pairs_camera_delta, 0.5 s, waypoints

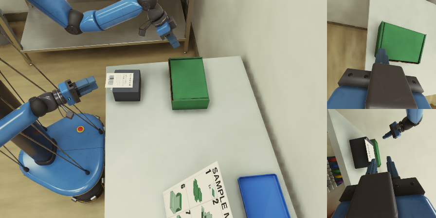R -281 -104 1026, 87 -43 26, 0 -52 -86, 30. L 52 -276 1098, 50 56 66, 4 75 -66, 0. Base. Camera 1827, 0 -52 -86

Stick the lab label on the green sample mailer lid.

R: position x=+2 y=+6 z=+20 rotation rx=+0.0 ry=-0.3 rz=-0.4 | L: position x=+1 y=+1 z=+0 rotation rx=+0.0 ry=+0.0 rz=+0.0 | base forward=+0 left=+0 turn_left=+0.0
